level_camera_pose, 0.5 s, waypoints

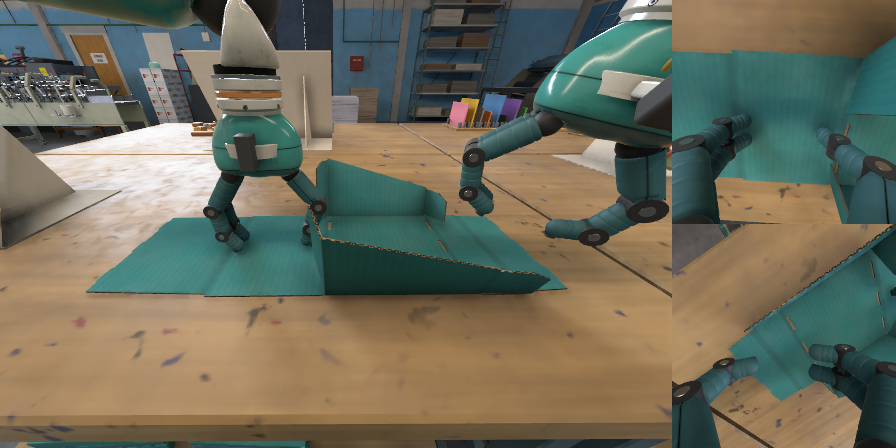R 177 116 191, -16 98 13, -86 -20 47, 48, tips 0 -33 130, 12 32 131, -12 32 131. L -83 169 240, -2 100 0, 100 2 1, 70, tips 0 44 143, 12 -43 145, -12 -43 145. Base. Head 0 32. Camera 1066, 0 53 85, 100 0 0
R544529298484598513414480547048t500500500i500500500m500500500 L479542310498600500600502501070t500500500i500500500m500500500 B500500500 E500500

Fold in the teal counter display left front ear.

R547537290487597520447476581048 L479545310500600500600500501055t500499501i500502501m500505500
